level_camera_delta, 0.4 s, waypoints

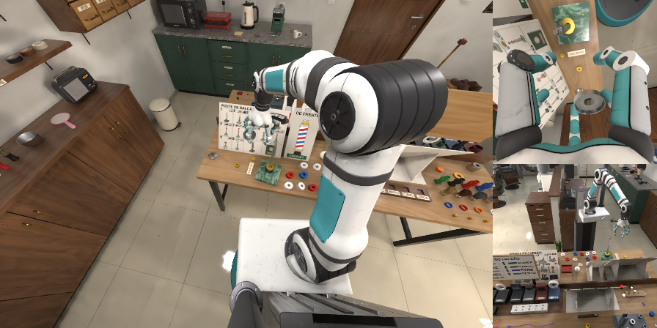R 61 558 527, -1 100 1, -99 -1 -15, 100, tips 0 -57 147, 54 -18 146, 35 47 147, -35 46 147, -55 -18 146. Base. Camera 888, 0 84 54, 100 0 0

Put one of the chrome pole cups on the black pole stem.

R591481500499493499485t500500500i500499500m494499500r507499500l500500500 B500500500
